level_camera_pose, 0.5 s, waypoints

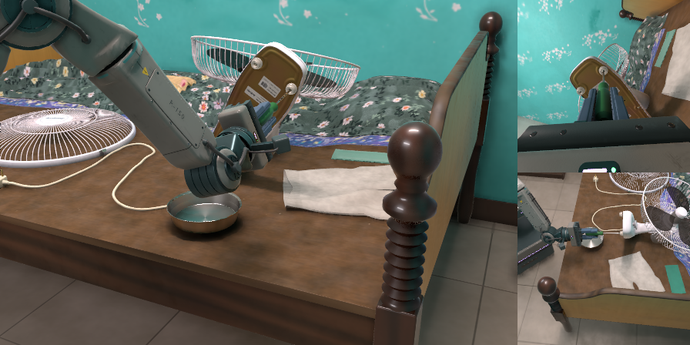R 8 297 978, 38 -13 92, 34 94 -1, 20. Camera 1007, -1 39 92, 100 2 0
R502574495538487592534594499020

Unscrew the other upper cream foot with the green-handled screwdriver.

R502574495540491591592505461000
